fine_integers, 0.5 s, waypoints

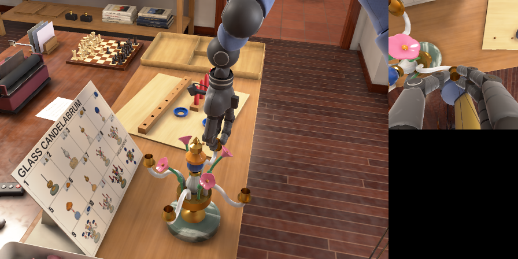R 498 -501 193, 0 -1 -100, -80 -60 1, 12, tips 0 -18 177, 15 16 177, -15 16 177. Base. Camera 961 223 861, -38 -71 -59, -89 46 3
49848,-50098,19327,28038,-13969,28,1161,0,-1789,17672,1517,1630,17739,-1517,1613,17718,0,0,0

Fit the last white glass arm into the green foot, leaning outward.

49863,-50095,18552,27964,-13926,129,39,0,-557,17203,1517,545,17358,-1517,684,17382,2,-4,4
